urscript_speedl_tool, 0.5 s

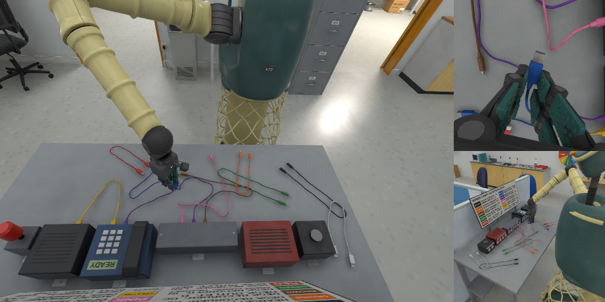R -174 675 403, 0 100 1, -50 0 -87, 15. Base. Camera 1593, 5 77 64, 100 -6 0

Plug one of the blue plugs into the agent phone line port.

speedl(in_tool([-0.001, 0.071, 0.032, 0.00, 0.00, 0.73]), a=5)
rq_move(255)
set_base([0.000, 0.000, 0.000])
